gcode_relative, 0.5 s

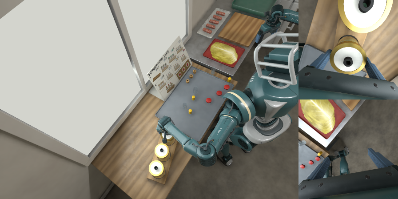R 378 -336 285, 0 0 -100, -17 -99 0, 110. L 205 575 138, 0 0 -100, 75 66 0, 92. Base. Camera -214 710 1400, 49 -11 -87, -49 -86 -16

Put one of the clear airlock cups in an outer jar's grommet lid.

T2 G91 G1 X-0.5 Y0.0 Z5.2 A0.0 B-0.2 C-0.2 S107.2
